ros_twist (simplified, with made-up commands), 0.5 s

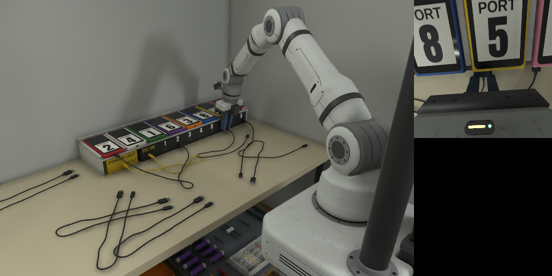R 702 -201 31, 16 1 -99, 3 -100 0, 15. Base. Camera -250 708 600, 69 -58 -43, -65 -76 0

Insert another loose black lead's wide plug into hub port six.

twist: {linear: {x: 0.004, y: 0.001, z: 0.000}, angular: {x: 0.00, y: 0.00, z: 0.00}}
gripper: {position: 0.000}
cmd_vel: {linear: {x: 0.000, y: 0.000}, angular: {z: 0.000}}
